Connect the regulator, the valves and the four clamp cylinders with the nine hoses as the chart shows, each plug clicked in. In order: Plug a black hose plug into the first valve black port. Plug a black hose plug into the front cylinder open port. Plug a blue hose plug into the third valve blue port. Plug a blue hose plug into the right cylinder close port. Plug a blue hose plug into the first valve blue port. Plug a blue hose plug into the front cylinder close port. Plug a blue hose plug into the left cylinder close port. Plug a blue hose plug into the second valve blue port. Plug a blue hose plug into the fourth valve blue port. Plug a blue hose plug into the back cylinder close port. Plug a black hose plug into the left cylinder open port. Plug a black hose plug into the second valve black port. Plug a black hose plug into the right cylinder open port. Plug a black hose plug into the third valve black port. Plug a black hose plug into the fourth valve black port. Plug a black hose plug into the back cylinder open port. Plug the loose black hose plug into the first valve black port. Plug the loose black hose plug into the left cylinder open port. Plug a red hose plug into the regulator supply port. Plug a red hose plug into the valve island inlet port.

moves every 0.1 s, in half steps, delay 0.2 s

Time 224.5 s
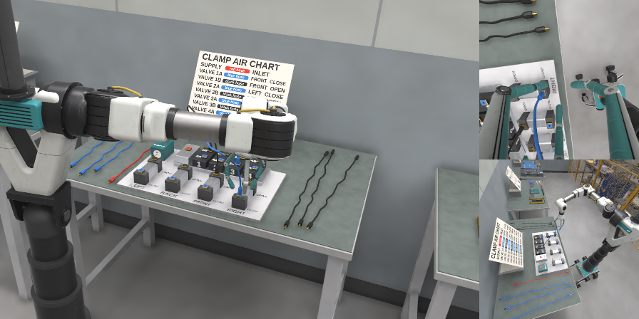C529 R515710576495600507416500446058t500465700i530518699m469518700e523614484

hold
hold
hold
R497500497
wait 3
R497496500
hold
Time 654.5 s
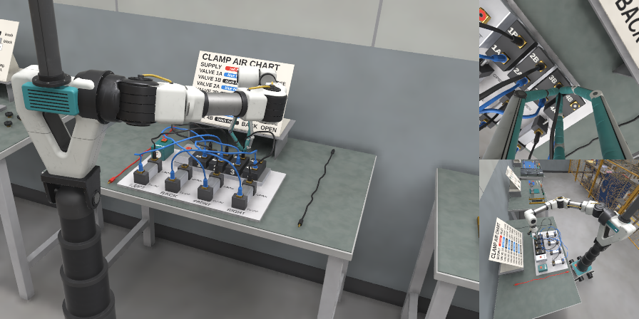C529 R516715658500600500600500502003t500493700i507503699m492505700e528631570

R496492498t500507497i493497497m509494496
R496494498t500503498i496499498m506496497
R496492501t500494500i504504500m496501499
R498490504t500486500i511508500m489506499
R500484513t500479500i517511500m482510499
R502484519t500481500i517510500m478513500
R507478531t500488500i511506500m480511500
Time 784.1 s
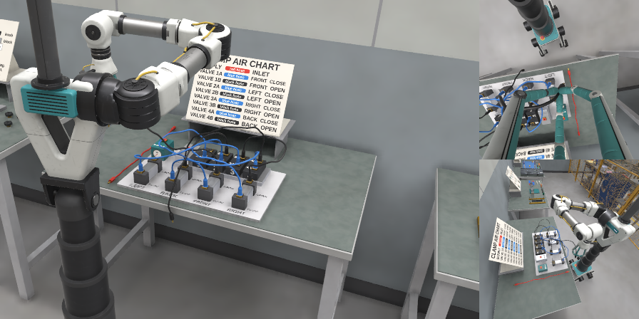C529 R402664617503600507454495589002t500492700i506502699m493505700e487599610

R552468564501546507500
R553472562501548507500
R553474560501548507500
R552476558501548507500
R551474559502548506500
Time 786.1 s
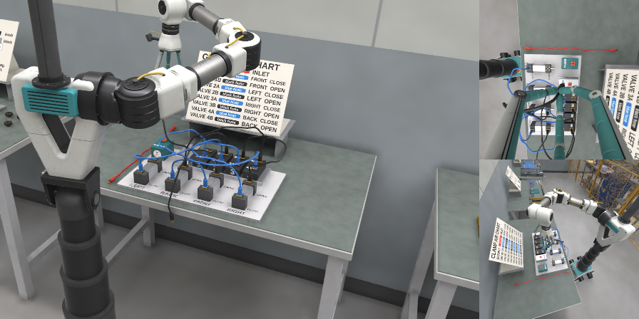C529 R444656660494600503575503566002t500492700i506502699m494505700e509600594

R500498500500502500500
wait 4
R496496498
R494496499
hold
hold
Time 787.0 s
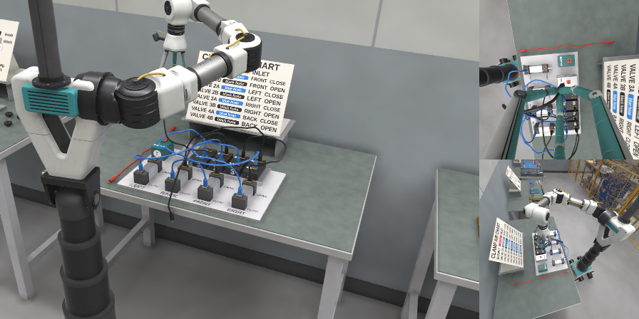C529 R448657663493600503582504558002t500492700i506502699m494505700e509601594

hold
hold
R506502501497508503500
R517508505494516502500
R532520510490528503500
R544528516485536504500
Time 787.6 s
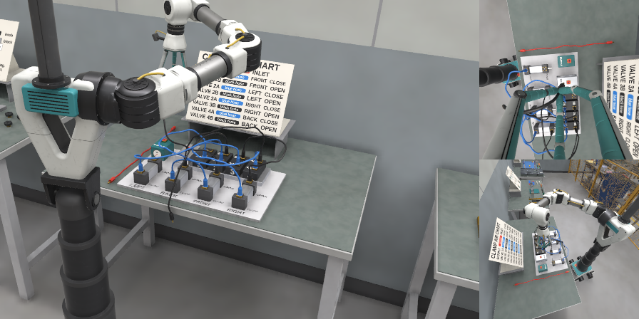C529 R448657663493600503582504557002t500492700i506502699m494505700e509601594

R550532521483542504500
R554534523483544504500
R554536523483544504500
R556540522484544503500
R554542518484544503500
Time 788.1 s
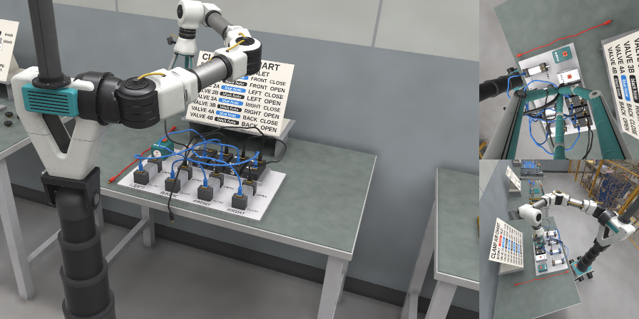C529 R457663667489599495593512535002t500492700i506502699m494505700e509604595

R554544516484542503500
R550550511484538503500
R550554508487534503500
R547560503488530502500e504528499
R546564499491528502500e507528497
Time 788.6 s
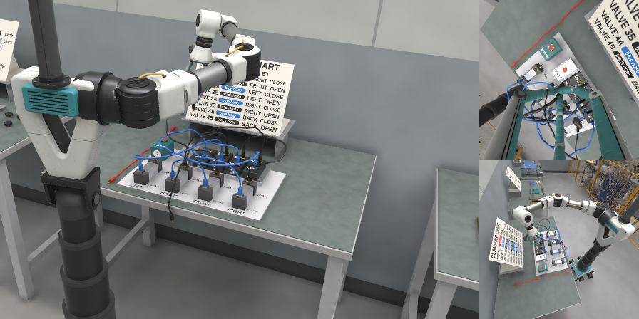C529 R468672670484598487599517504002t500492700i506502699m494505700e509610596

R543568496491526502500
R545572495493524501500
R541574493493520501500
R536570494494516499500
R526562494496512501500
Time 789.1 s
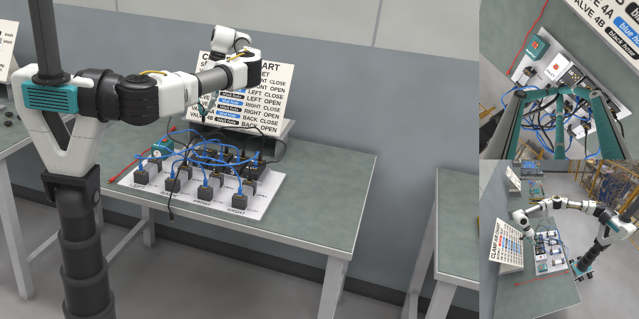C529 R477685670479596483597518482002t500492700i506502699m494505700e510616595

R518554493
R509550495500504500500
R503548495
R499542496
R499534496
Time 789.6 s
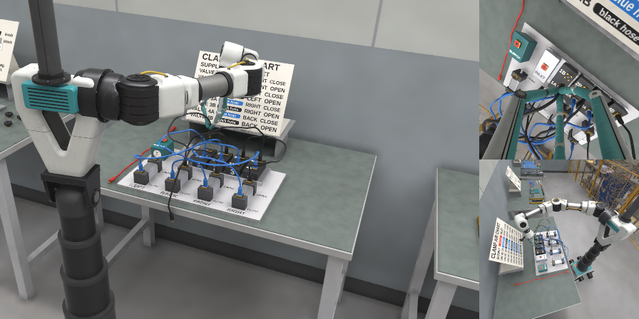C529 R483698670477596482595518474002t500492700i506502699m494505700e511622594

R499518498
hold
R497500497500500500500
R497498497
hold
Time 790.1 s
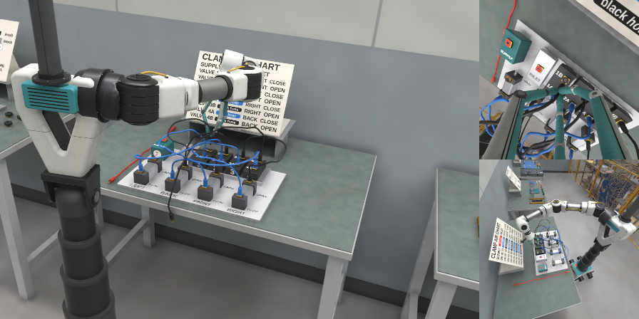C529 R484706669477596482595518474002t500492700i506502699m494505700e511625594

hold
R497504500497500500500
R497510503496500498500
R495514504
R494514502496500498500
R493512501
R494510499
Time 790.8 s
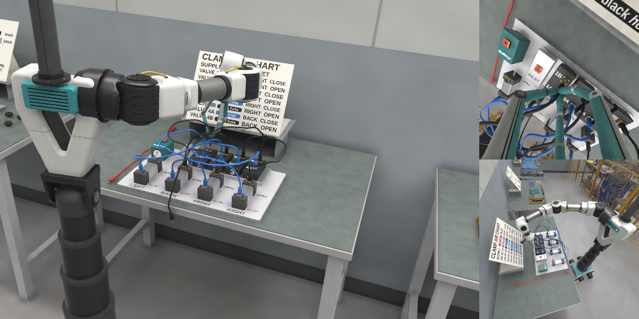C529 R484707670477595480595517473002t500492700i506502699m494505700e509626595

hold
hold
R496498498
hold
hold
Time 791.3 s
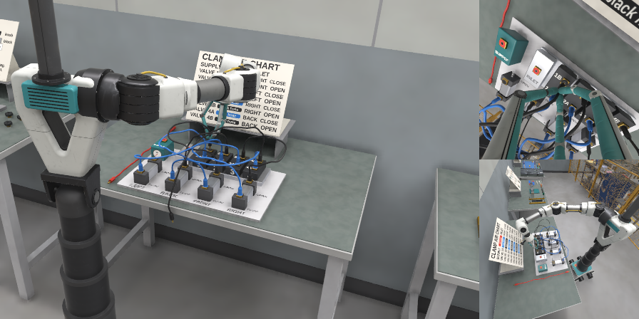C529 R483710670478595479595516473002t500492700i506502699m494505700e507627597

R500500497
R500502497
R500504497
R499504496
R497506497
R497506497
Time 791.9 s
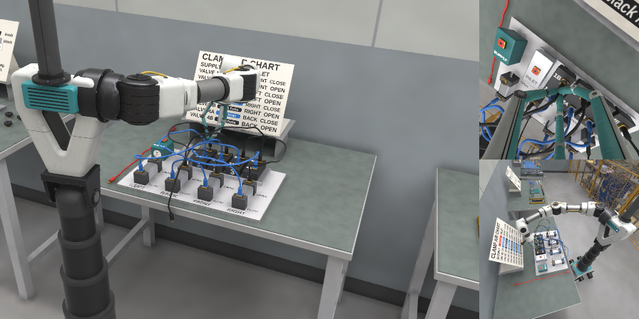C529 R484711670478595479595516473002t500492700i506502699m494505700e507628597

R497506497
R497506497
R497506497
R499508498
hold
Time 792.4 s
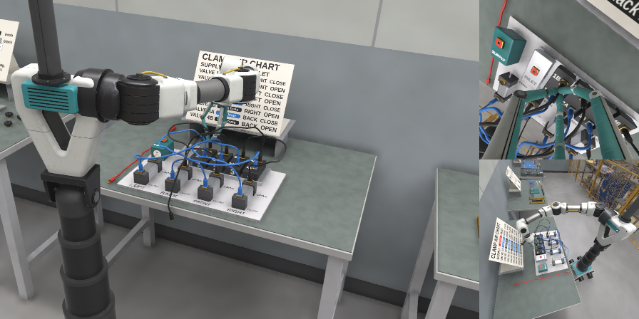C529 R484712670478595479595516473002t500492700i506501699m494505700e507628597

hold
hold
hold
R496500495505500493500
R495500494513500487500
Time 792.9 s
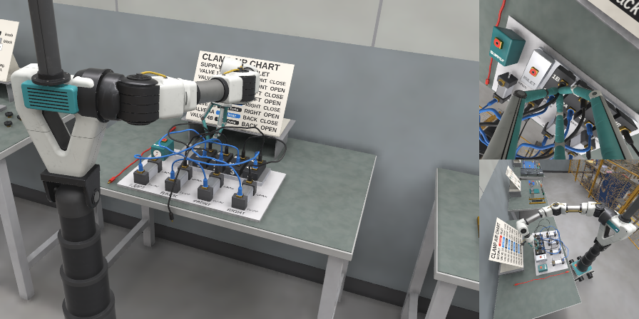C529 R484713670478595479595516473002t500492700i506501699m494505700e506629597

R492500493516500482500
R492500491519500479500
R491500492519500479500
R491500492519500479500
R491500492518500481500
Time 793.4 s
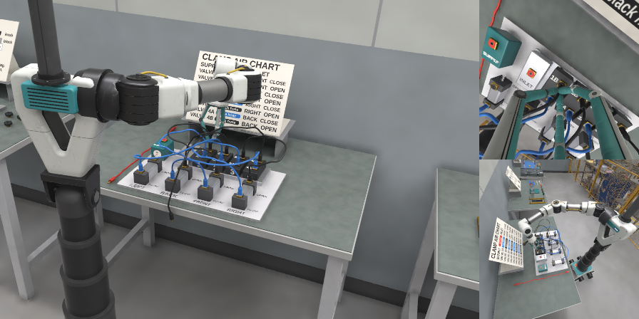C529 R483713670486598486596510474002t500492700i506501699m494505700e511627593

R492502493518500481500
R493502495513500487500
hold
R497502497503500497500
R499502498
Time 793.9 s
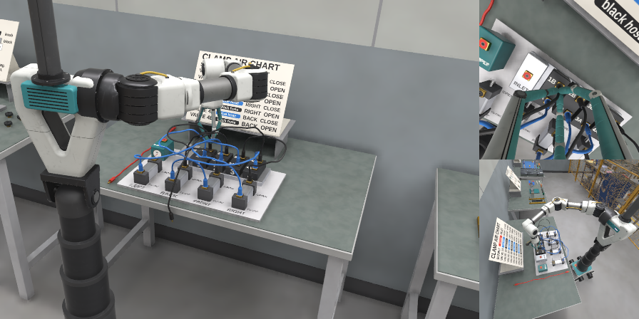C529 R483713670499600499597500475002t500492700i506501699m494505700e515623589

hold
hold
R500502500
R501504502
R501506502
R503512500
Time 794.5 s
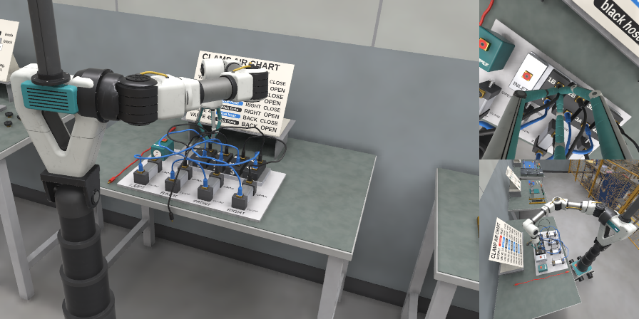C529 R483713670500600500597500475002t500492700i506501699m494505700e516623589

R502516499
R500518497
hold
hold
hold
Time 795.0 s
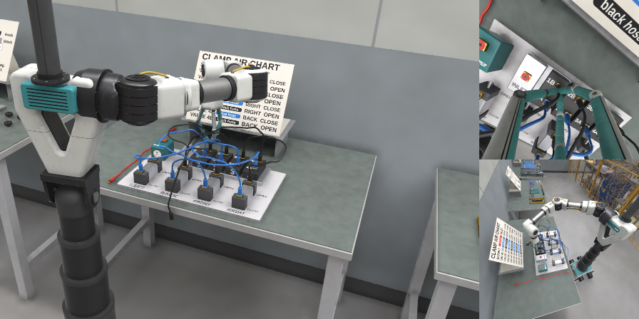C529 R483714670500600500597500475002t500492700i506501699m495506700e515624589

hold
R500510497
R500512497
R500514497
R500516497
R500520497
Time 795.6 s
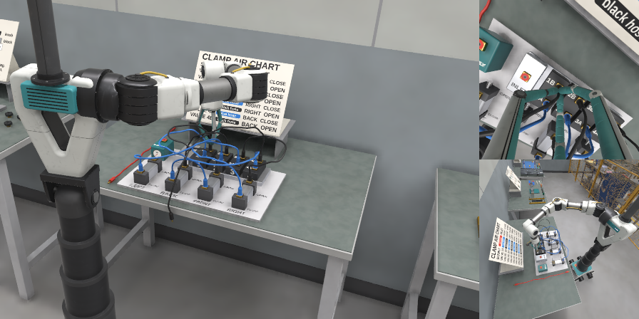C529 R483715670500600500597500475002t500492700i506501699m494506700e515624589

hold
R500522497
hold
hold
R502516499
R502510499
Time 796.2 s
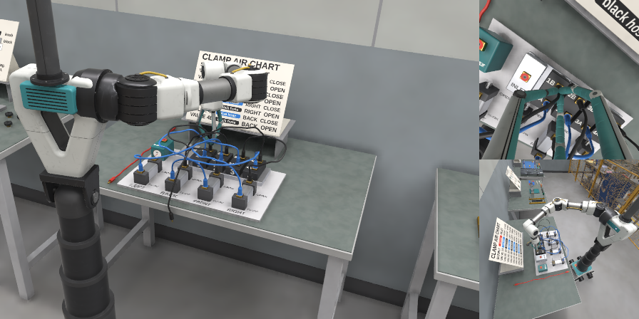C529 R483715670500600501597500475003t500492700i506502698m494507700e515624589

R502506499
R502500499
R500494497
R499490498
hold
R499492498
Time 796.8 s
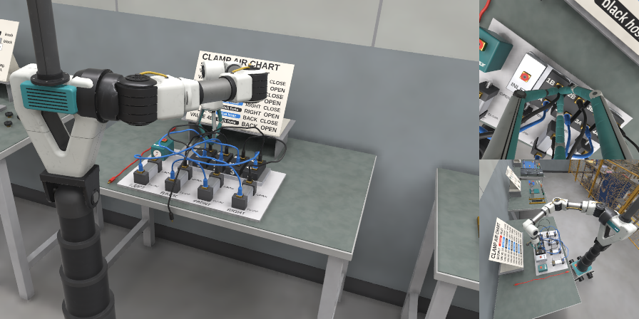C529 R484715670500600500597500475002t500492700i506501698m494506700e515624589

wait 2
R497496497t500508497i493498498m508493496
R499498498t500505498i496500499m504495497
R498496501t500496499i504505501m495501499
R501492507t500488499i512509501m488505499
R500488513t500481499i518513500m481509499
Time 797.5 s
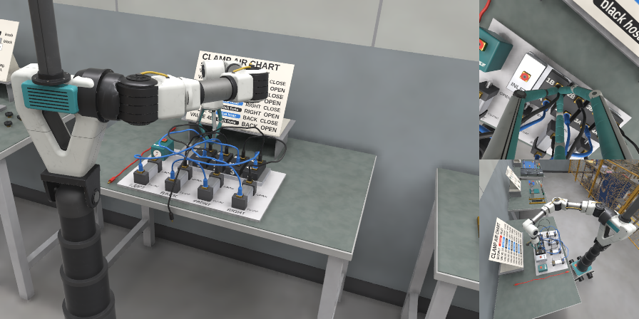C529 R484714670500600500597500475002t500491700i506501699m495505700e516624589

R502486519t500481500i518511500m481510500
R504484527t500488500
R509478536
R507470541m499501500
R506462539
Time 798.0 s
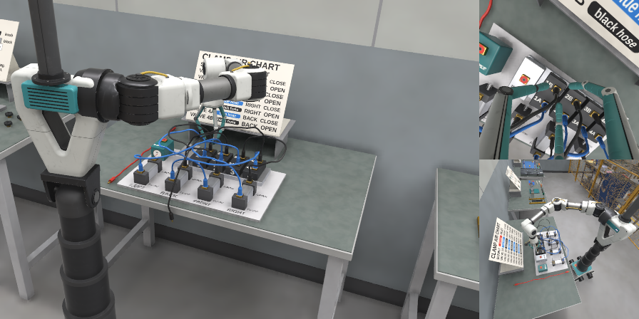C529 R485713673500600500597500475051t500468699i527516699m472516699e514623591

R500450528
R495440519
R492432512
R488428507
R486426509
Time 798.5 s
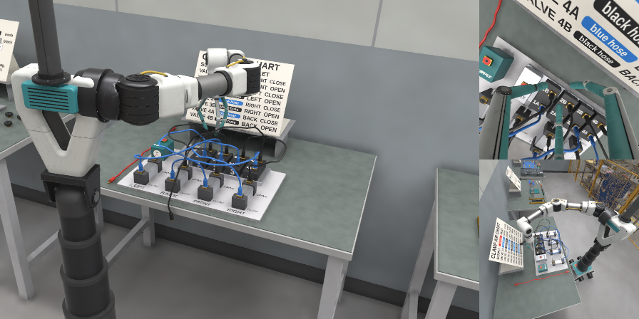C529 R486706680500600500597500475054t500467699i529516699m471517699e510620595

R485428507
R488446504
hold
hold
hold
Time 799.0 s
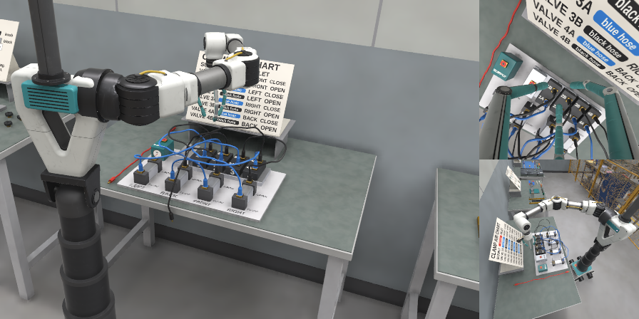C529 R484691683500600500597500475054t500467699i529516699m471517699e508614597

hold
hold
R486486499500494500500
R474474500500486500500t500505499i494496499m506497499
R454454501500474500500t500502500i498499500m501499500
R437440502500466500500t500504499i495497499m505497499
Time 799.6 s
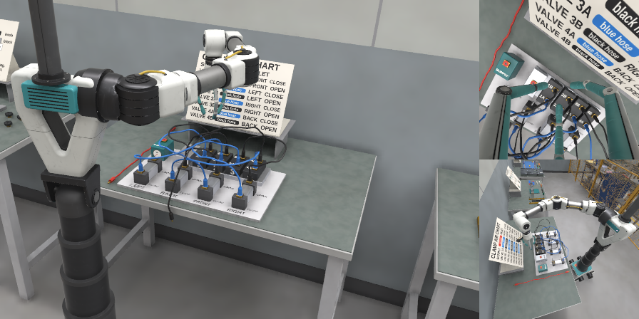C529 R483689683500600500597500476053t500467699i528516699m471517699e508614597

R424434502500460500500t500511498i486492497m513492497
R420434500500458500500t500500501i499500500m500500501
R425444499500456500500t500503500i496498500m504498500
R428454497500456500500t500496501i507504502m494503502
R430466493500456500500t500499501e475480517
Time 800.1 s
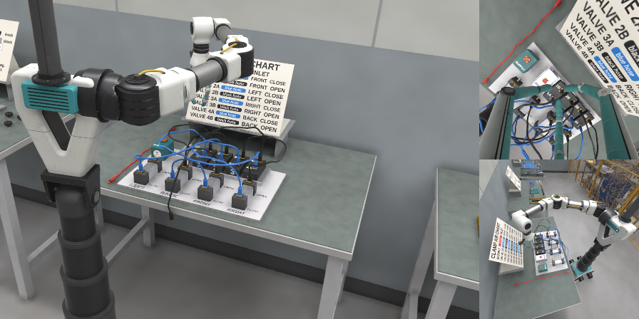C529 R470678684500600500600500501035t500474699i519511698m479512698e504609600

R429478485500454500500t500498501m497502501
R431484481500454500500
R431488479500452500500t500501500i499500500m501500500
R436488478500452500500
R436490478500452500500i500499500
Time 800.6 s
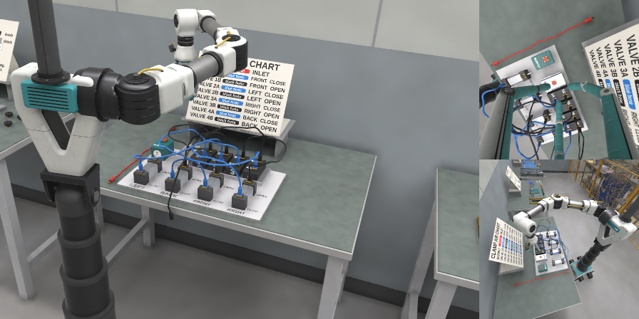C529 R456672682500600500594500533042t500473699i524514699m477514699e499605603

R437492479500454500500t500505499i495497499m506496499
R434494482500454500500t500501500i500499500m500499500
R432494483500454500500t500504499i495497499m505497499
R432494480500452500500t500499501i501501501m498501501
R432494480500452500500
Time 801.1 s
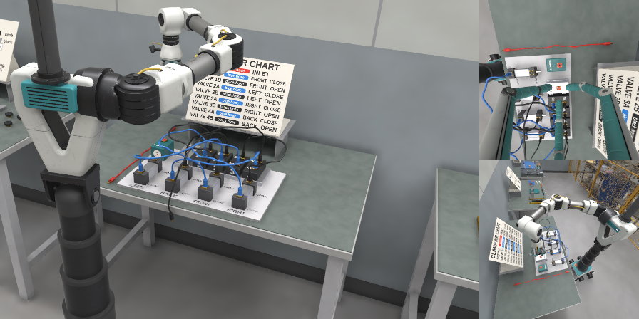C529 R444671678500600500578500562035t500476699i521512699m480511699e496604605

R435494480500454500500
R442496485500460500500
R453496489500470500500
R471498493500482500500
hold
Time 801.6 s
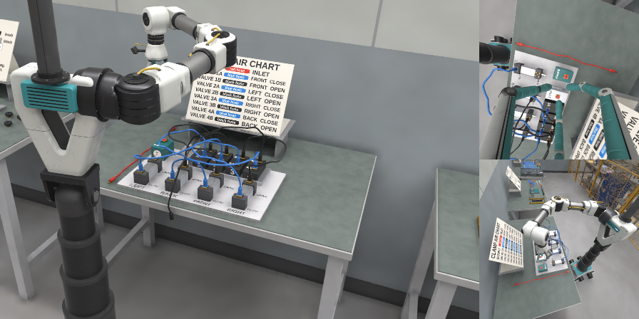C529 R431670675500600500554500584036t500475700i521512700m479512700e491604609

hold
hold
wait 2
B496501500
B485506500
B470513499
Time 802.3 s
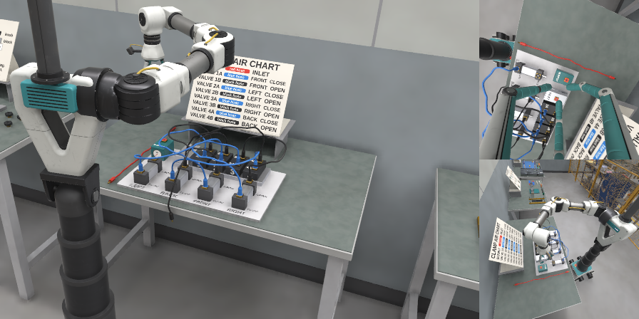C529 R428670674500600500550500587036t500475700i521512700m479512700e489604609

B459518499
R485492491 B456519499
B462516499
B475510499
hold
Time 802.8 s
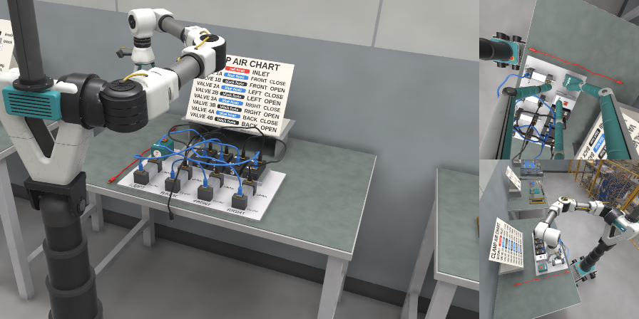C529 R420670660500600500550500587036t500475700i521512700m478512700e480604596

hold
hold
hold
hold
hold
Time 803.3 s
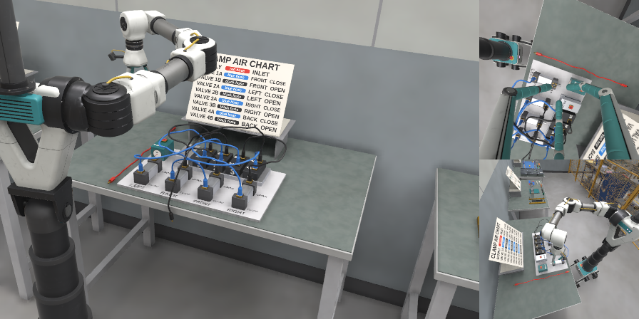C529 R417671655500600500550500587036t500475700i521512700m478512700e478604589

hold
hold
hold
hold
hold
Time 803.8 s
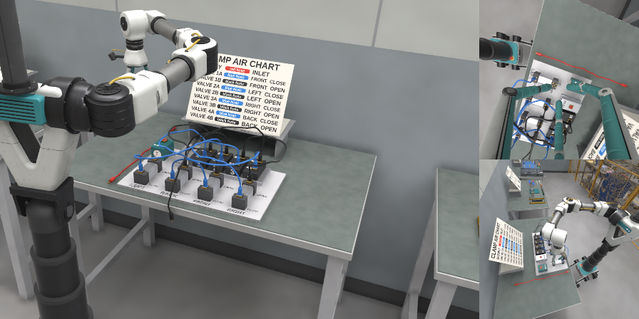C529 R416670655500600500550500587036t500475700i521512700m478512700e477604590

R497498484500492500500m501500500
R495500468500484500500
R493502447500472500500
R492506429500462500500t500501500i499499500
R493506418500456500500
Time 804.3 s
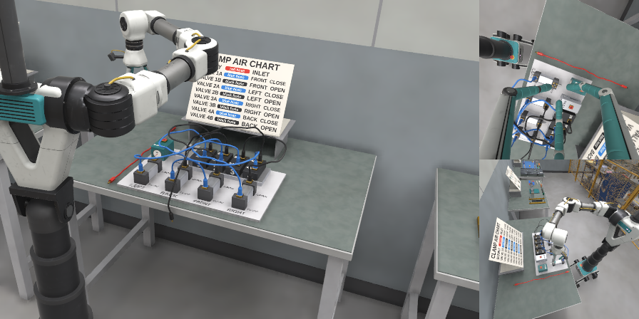C529 R416670654500600500548500588036t500475700i521512700m479512700e478604589

R494508413500454500500
R495508411500454500500
R495508414499452498500t500501500
R493506415497452500500
R492504417497452500500
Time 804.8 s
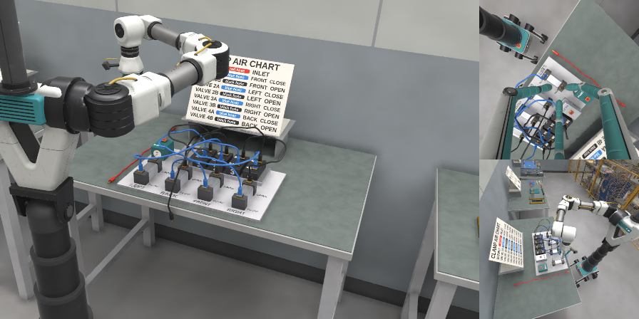C529 R416672640500600501523499597035t500476700i520512700m479512700e487606584

R492502417497454500500
R493502415499454498500i499500500m501499500
R497508417499454498500
R500518420500454497500
R503530428501454494500
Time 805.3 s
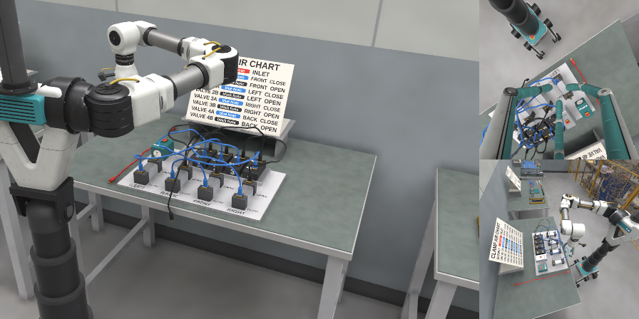C529 R415673621500600501486499599034t500477700i520511700m480512700e493607580

R504538435501454492500t500501500m501500500
R506544441501454489500
R510548446503454487500
R513548446503454487500
R514548447504456489500t500501500i499499500m500499500
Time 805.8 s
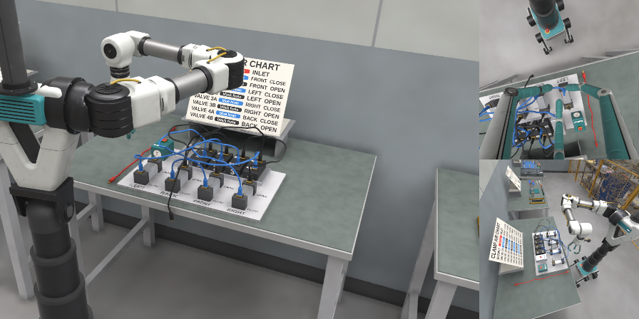C529 R416680607503600502454500589032t500478700i519511700m481511700e497610576

R514550447504456489500
R515554449503456487500
R515554449504454486500
R518554449504454486500m501500500
R519556451506456488500
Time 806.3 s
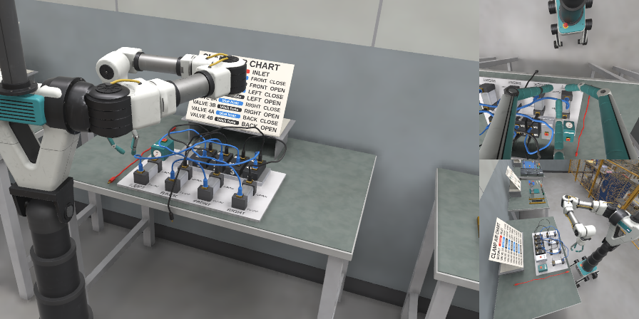C529 R420690596510599507428502570030t500479700i518511700m481510700e499613575

R523558456506458488500
R534562465506462485500
R544564475507466484500
R556566480511470481500
R563568482512472483500e532514464
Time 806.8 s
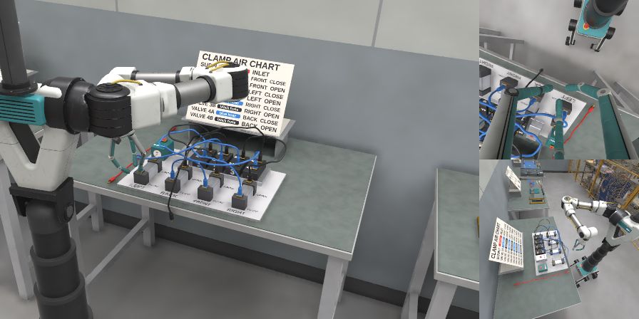C529 R425702588516598515411508545029t500479700i518511700m482510700e501618573

R564568487513474481500e525498474
R562568491512476483500e521494478
R555564494510480484500
R549560497508486488500
R537556501507490492500
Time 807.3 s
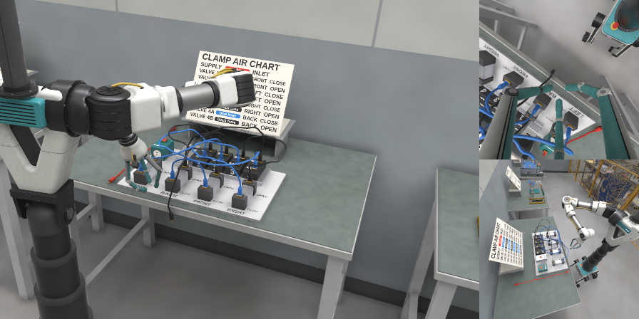C529 R438717586524593527405516527029t500479700i518511700m482510700e505620568

R528552506
R518544509
R515536509
hold
hold
